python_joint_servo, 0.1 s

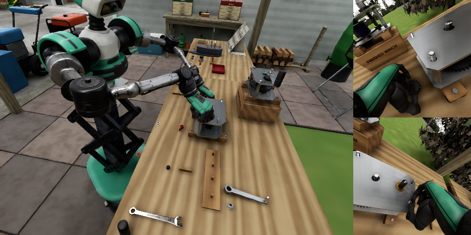R joints 95 35 -92 99 -127 77 -103, 576 -82 960, 0 0 -100, 99 -13 0, 3, tips 18 34 106, 18 61 109, 6 44 70, -10 42 63, -22 40 57. L joints 72 54 -82 107 40 -59 77, 552 166 859, 3 -20 -98, -99 -17 0, 30, tips 16 -15 108, 16 -79 108, 6 -43 75, -10 -40 66, -21 -39 60. Torso joints 256. Base. Camera 663 -687 1447, -24 74 -62, 93 35 5
right.servo_j([1.664, 0.608, -1.603, 1.723, -2.222, 1.346, -1.806])
right.gripper.move(0.003)
right.move_thumb(0.018, 0.034, 0.106)
right.move_index(0.018, 0.061, 0.109)
right.move_middle(0.006, 0.044, 0.070)
right.move_ring(-0.010, 0.042, 0.063)
right.move_little(-0.022, 0.040, 0.057)
left.servo_j([1.250, 0.951, -1.427, 1.864, 0.706, -1.022, 1.351])
left.gripper.move(0.030)
left.move_thumb(0.016, -0.015, 0.108)
left.move_index(0.016, -0.079, 0.108)
left.move_middle(0.006, -0.043, 0.075)
left.move_ring(-0.010, -0.040, 0.066)
left.move_little(-0.021, -0.039, 0.060)
torso.move(0.256)
base.move(0.000, 0.000, 0.000)

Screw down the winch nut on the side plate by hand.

right.servo_j([1.664, 0.608, -1.604, 1.726, -2.222, 1.348, -1.804])
right.gripper.move(0.008)
right.move_thumb(0.020, 0.030, 0.107)
right.move_index(0.017, 0.065, 0.109)
right.move_little(-0.022, 0.040, 0.056)
left.servo_j([1.250, 0.952, -1.427, 1.865, 0.706, -1.022, 1.352])
left.gripper.move(0.031)
